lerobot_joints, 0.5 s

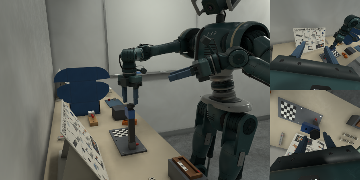R joints 81 7 -84 69 80 -92 29, 519 10 253, 1 0 -100, -54 84 0, 53. L joints -15 55 27 133 -102 47 -9, 442 286 403, 81 -50 -30, -53 -85 0, 65. Torso joints 504. Base. Camera 802 963 526, -30 -93 -22, -95 31 -3
{"right_j1.pos": 81.4, "right_j2.pos": 6.5, "right_j3.pos": -83.7, "right_j4.pos": 68.7, "right_j5.pos": 79.7, "right_j6.pos": -91.7, "right_j7.pos": 28.8, "right_grip.pos": 48, "left_j1.pos": -14.5, "left_j2.pos": 54.8, "left_j3.pos": 26.6, "left_j4.pos": 133.3, "left_j5.pos": -102.2, "left_j6.pos": 46.7, "left_j7.pos": -8.6, "left_grip.pos": 59, "t1.pos": 504.5, "forward.pos": 0.0, "left.pos": 0.0, "turn_left.pos": 0.0}

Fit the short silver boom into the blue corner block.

{"right_j1.pos": 93.1, "right_j2.pos": -2.2, "right_j3.pos": -79.5, "right_j4.pos": 46.0, "right_j5.pos": 84.6, "right_j6.pos": -99.5, "right_j7.pos": 15.2, "right_grip.pos": 48, "left_j1.pos": -14.4, "left_j2.pos": 54.9, "left_j3.pos": 26.7, "left_j4.pos": 133.4, "left_j5.pos": -102.1, "left_j6.pos": 46.8, "left_j7.pos": -8.5, "left_grip.pos": 59, "t1.pos": 503.5, "forward.pos": 0.0, "left.pos": -0.3, "turn_left.pos": 0.0}
